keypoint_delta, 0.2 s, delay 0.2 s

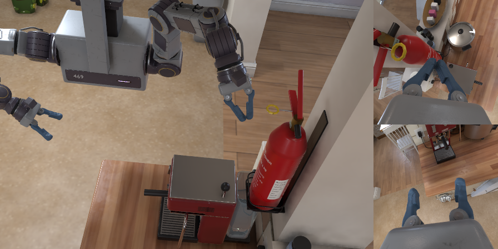R -344 942 796, 83 54 -12, -14 1 -99, 72. L 193 650 615, 40 71 -58, -88 47 -3, 0. Base. Camera 2200, 6 75 66, 100 -8 0

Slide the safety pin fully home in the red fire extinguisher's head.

R500500500500500500500500500 L511462500495494489504491493 B500500500
